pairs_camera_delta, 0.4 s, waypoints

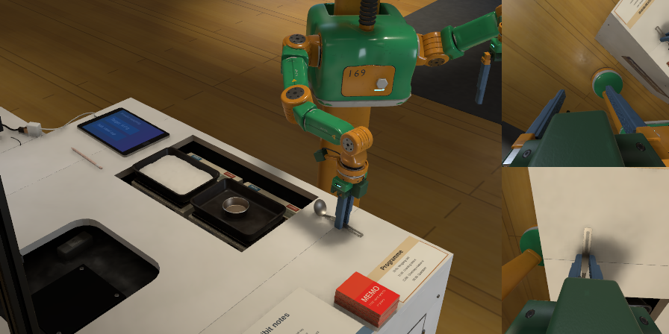R 214 128 1521, -5 81 59, -69 39 -60, 13. L 566 -158 1477, 0 83 55, -100 2 -5, 80. Camera 953, 0 -84 -55

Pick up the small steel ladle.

R: position x=-1 y=-10 z=-6 rotation rx=-0.1 ry=+0.2 rz=+0.2 grip=-5 | L: position x=+0 y=+0 z=+0 rotation rx=+0.0 ry=+0.0 rz=-0.1
